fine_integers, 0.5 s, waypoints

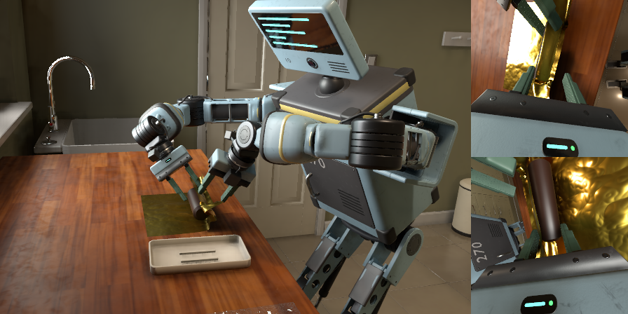R 492 -127 36, -39 55 -74, 78 -23 -58, 44. L 484 -15 69, 25 -51 -82, -88 25 -41, 56. Camera 1014 936 495, -51 -81 -29, -85 52 4
49203,-12666,3623,-20150,-13026,327,4361,48382,-1542,6874,16455,-24088,8959,5601

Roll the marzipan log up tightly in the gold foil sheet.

49265,-12653,3441,-20203,-13047,297,4110,47191,-1179,6278,16102,-24682,10919,5600
